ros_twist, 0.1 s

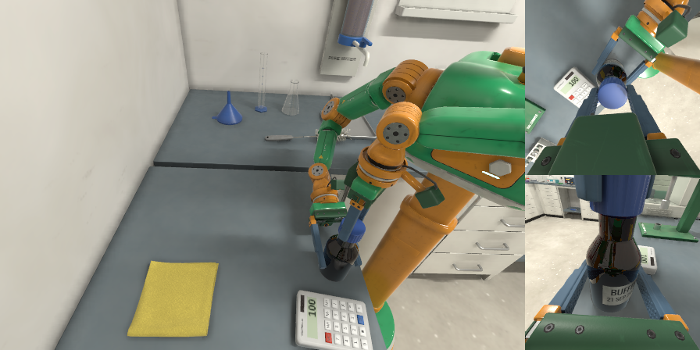R 327 -98 912, 62 74 -27, 76 -65 -2, 70. L 317 -108 1020, 0 0 -100, -100 -1 0, 46. Camera 676 -35 1416, -56 -50 -66, -70 71 6

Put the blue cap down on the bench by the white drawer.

right_twist: {linear: {x: 0.000, y: -0.006, z: 0.068}, angular: {x: 0.00, y: 0.00, z: 0.00}}
right_gripper: {position: 0.060}
left_twist: {linear: {x: 0.004, y: -0.001, z: 0.129}, angular: {x: 0.00, y: 0.00, z: 0.00}}
left_gripper: {position: 0.036}
